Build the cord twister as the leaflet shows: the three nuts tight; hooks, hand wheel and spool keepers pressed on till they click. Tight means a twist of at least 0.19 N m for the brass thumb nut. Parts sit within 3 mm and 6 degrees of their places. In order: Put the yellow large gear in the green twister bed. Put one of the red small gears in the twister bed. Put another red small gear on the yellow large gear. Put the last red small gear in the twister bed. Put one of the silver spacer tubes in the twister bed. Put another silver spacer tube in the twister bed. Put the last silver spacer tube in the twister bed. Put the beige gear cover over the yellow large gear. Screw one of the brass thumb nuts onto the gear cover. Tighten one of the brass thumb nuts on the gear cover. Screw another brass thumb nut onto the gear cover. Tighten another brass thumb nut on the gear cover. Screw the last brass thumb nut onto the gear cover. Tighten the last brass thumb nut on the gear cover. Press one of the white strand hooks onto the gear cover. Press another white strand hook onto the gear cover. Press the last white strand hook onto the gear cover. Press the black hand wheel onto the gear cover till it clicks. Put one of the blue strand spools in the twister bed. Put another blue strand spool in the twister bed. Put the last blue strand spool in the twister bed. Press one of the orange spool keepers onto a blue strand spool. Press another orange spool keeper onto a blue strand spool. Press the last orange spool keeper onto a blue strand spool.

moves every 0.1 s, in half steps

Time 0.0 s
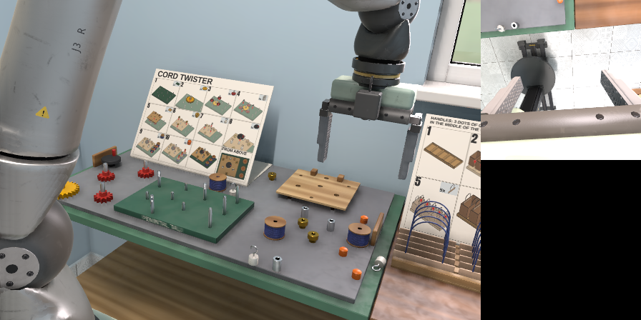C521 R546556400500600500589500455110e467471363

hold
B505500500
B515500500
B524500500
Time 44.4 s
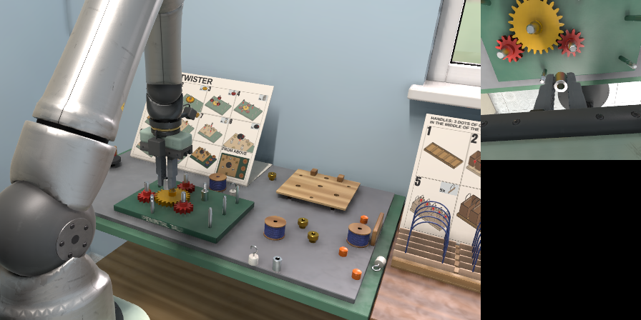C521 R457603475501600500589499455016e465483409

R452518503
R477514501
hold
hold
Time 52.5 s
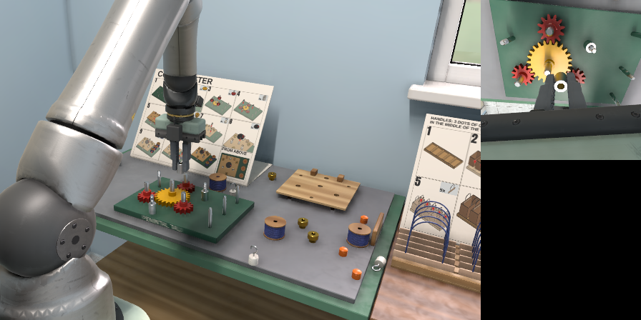C521 R463600495500600500596500471016e471491417

R423508584e474546562
R429514578
R449522557
R468528535
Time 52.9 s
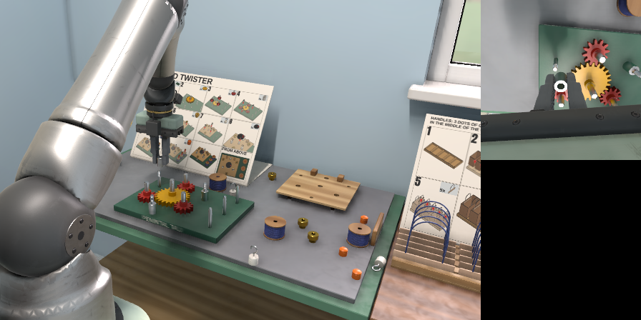C521 R450604509500600500596500472016e465502430

R487518516
hold
hold
hold
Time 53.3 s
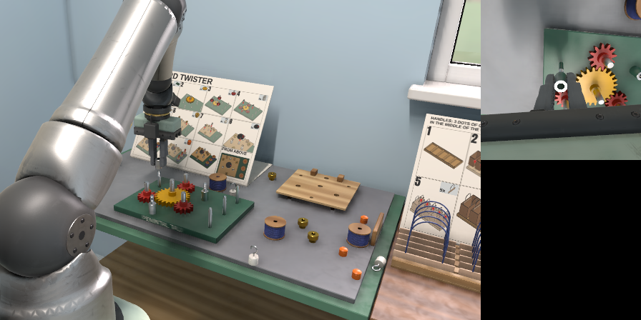C521 R449606510500600500596500472016e464504432

R500506500
R502510499
R503514501
R500514500
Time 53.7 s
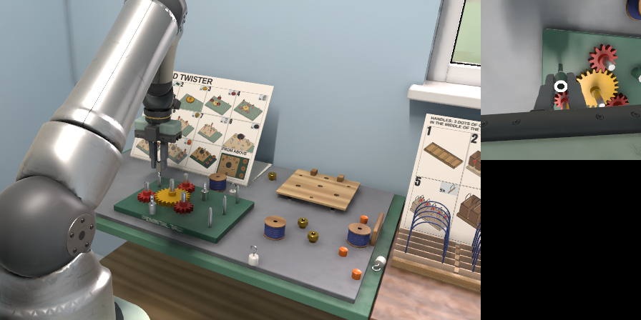C521 R449608510500600500596500471016e464505433

R500522500
R500532500
R500540500
R500542500
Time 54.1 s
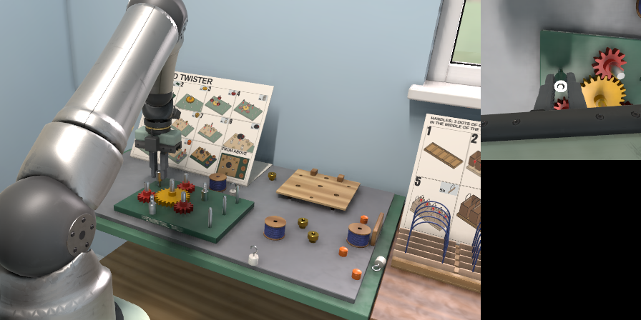C521 R449616510500600500596500471016e464508435

R500532500
R500522500
R500512500
hold
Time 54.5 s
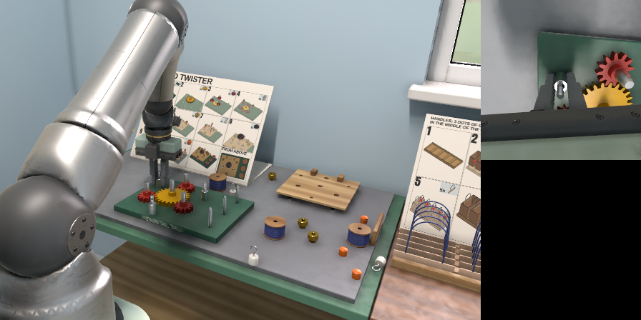C521 R449620510500600500596500471016e464510437

hold
R500502500498500501515
R500502500498500501510
hold
hold
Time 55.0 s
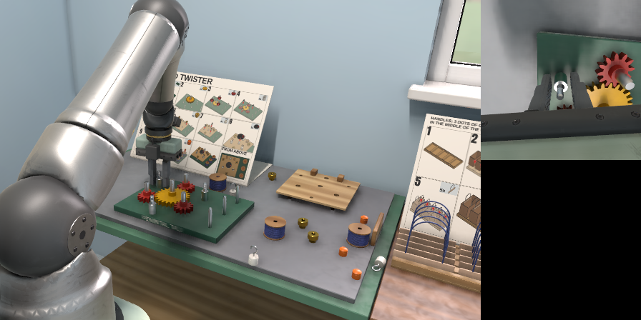C521 R449620510500600499596500471026e464511437

R500486500
R500462500
R508436502
R522416505502500499500
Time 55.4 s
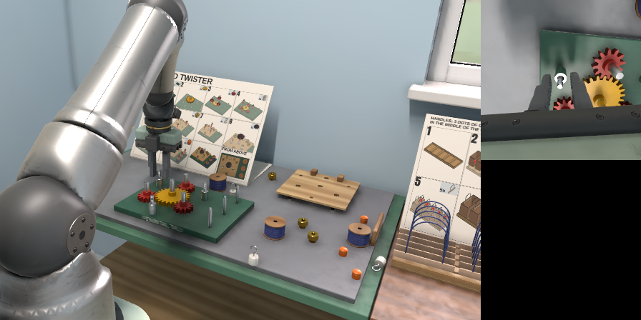C521 R450612511500600500596500472026e464507434

R550426510503502498500
R586464518505504497500e538498485
R609494524506504498500
R614500524508504497500
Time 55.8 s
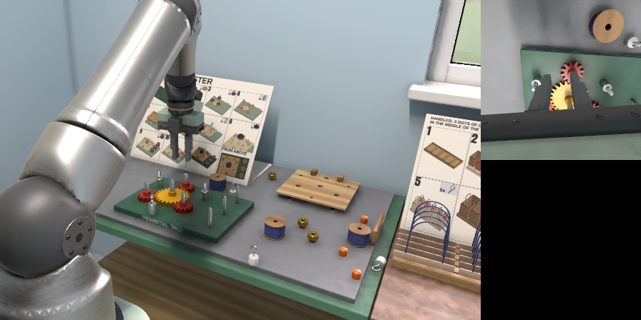C521 R467602515501600504595500469026e471505431

R614500524509504496500
R615500522509504496500
R616502524512504497500
R613500526516504495500
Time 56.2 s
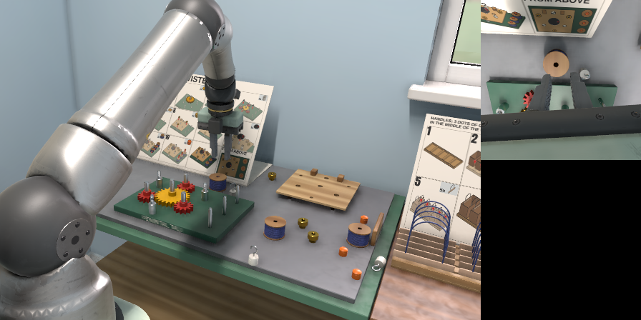C521 R493602520504599511594500466026e481510430

R615500525517504493500
R615498525519506492500
R616498527521506491500
R614498528524504489500
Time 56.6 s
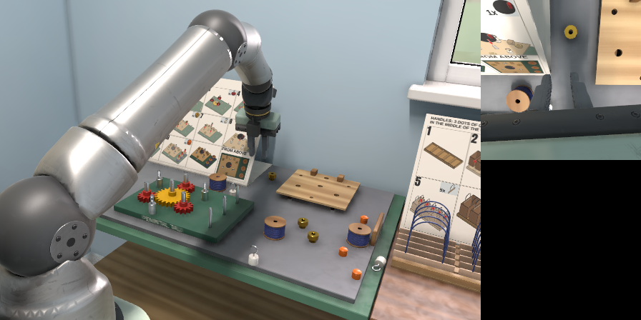C521 R518602526510596525593500463026e490516429

R615498530527506487500
R617496529530506487500
R617496529530506487500
R617496529531506485500
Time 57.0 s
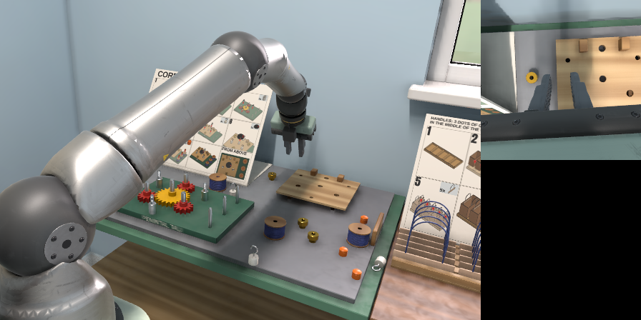C521 R545601532520588544591500459026e498524427

R610506529531506485500
R603522526529506486500
R578538521522504490540
R539548512513502494540
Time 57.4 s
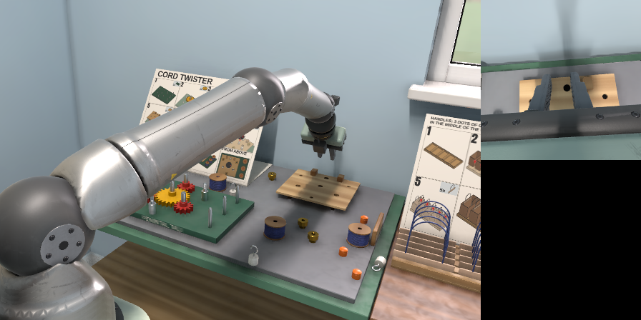C521 R567606538529575559589500455037e506539427

R513538506505500497540
R501516502502500499540
R498502501502500499540
R498498501502500499512
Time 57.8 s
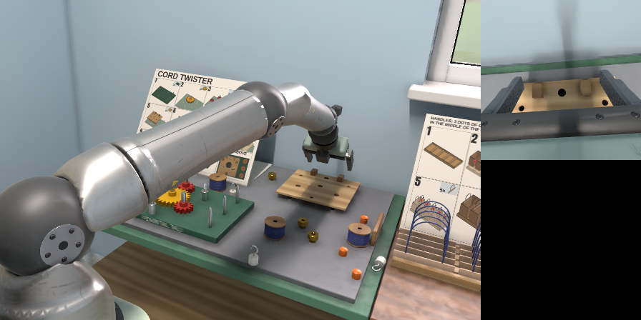C521 R569610538531573561589500455107e507543428

hold
hold
hold
R498522501
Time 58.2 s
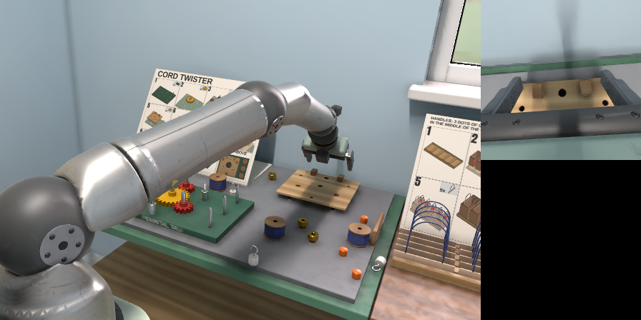C521 R569611539531573561589500455110e507543428

R498542501
R498542501
R500530500
R500514500
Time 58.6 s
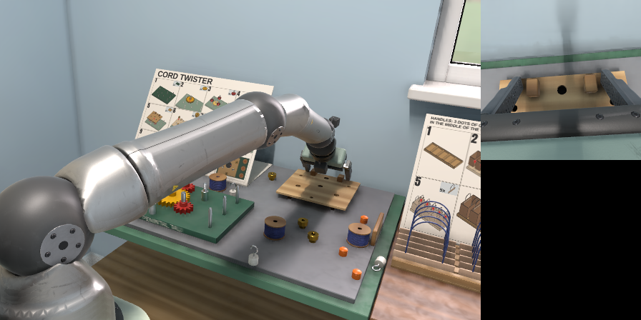C521 R568619539531573561589500455110e507548429

R500506500
hold
hold
R500500500498500501460
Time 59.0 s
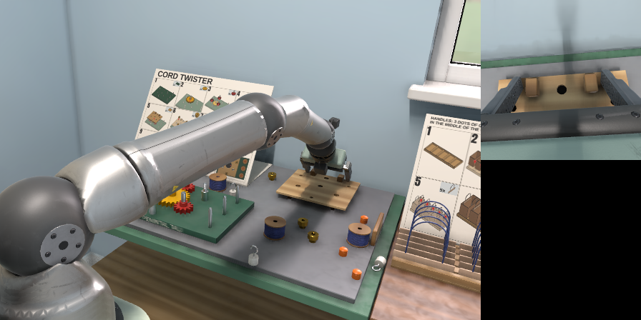C521 R568619539531573561589500455110e507548429

R500500500498500501460
R498500501500500500460
R500500500500500500490
R500500500500500500490
R500500500500500500490
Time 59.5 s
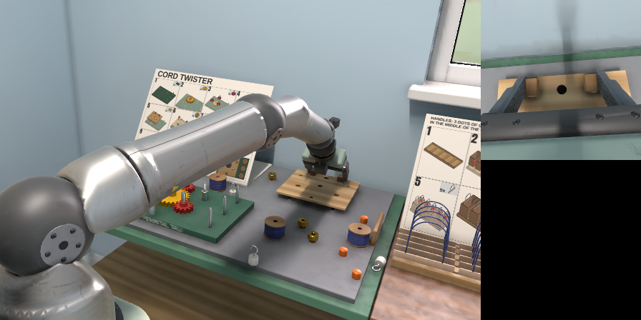C521 R568619539530574561590500455095e507548429

hold
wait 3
R500480500
R498458497
R485430488e503432479
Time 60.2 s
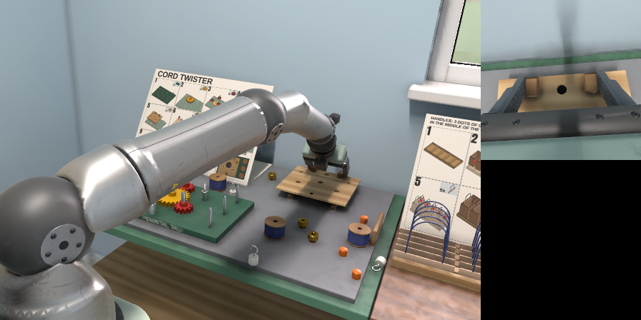C521 R568615539531573561589500455095e507545428

R471416478
R448426460
R424452447
R415474436
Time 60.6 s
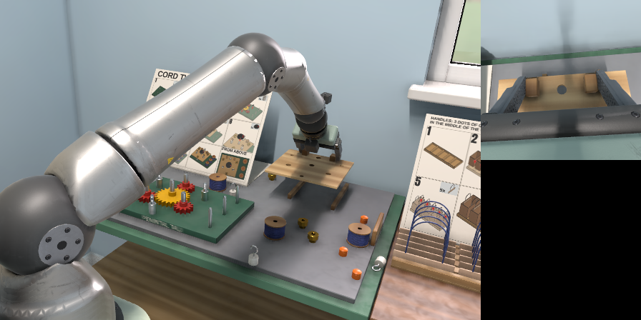C521 R557600530531573561589500455095e503519420

R410492435
R406500437
R404500441
R399500449
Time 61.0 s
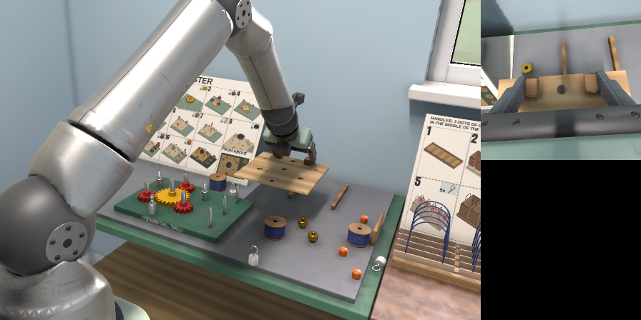C521 R536598516531573561589500455095e487499417

R394502459
R392502470
R390500479
R388500490
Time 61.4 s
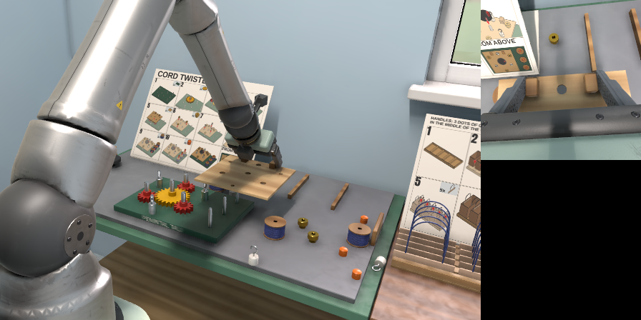C521 R513598508530573561589500455095e464490418

R386500498
R386502505
R387500510
R391502512
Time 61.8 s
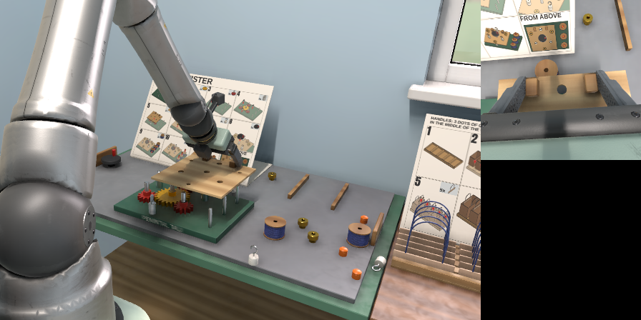C521 R487598509530573561589500455095e441488420

R397508510
R422516508
R451518506
R476512504
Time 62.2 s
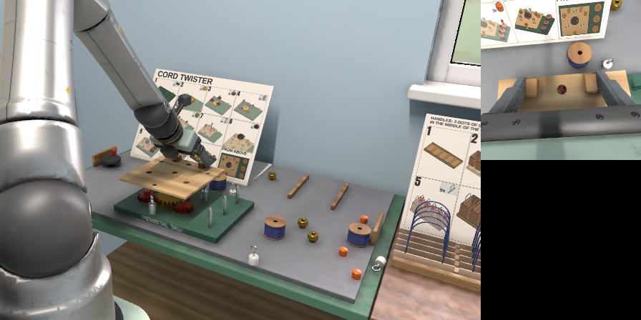C521 R470601510531573561589500455095e424491421

R491504501
hold
hold
R500506500
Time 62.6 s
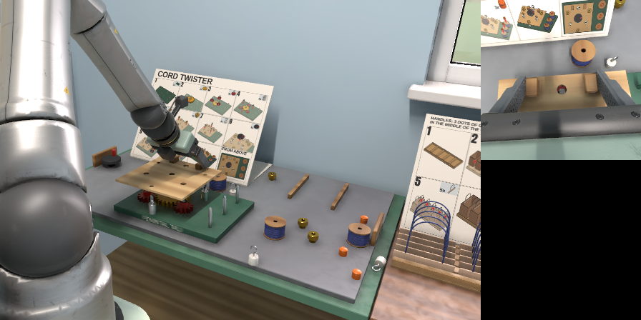C521 R469602510530573561589500455095e423491421

R500512500
R500514500
R500516500
R500524500
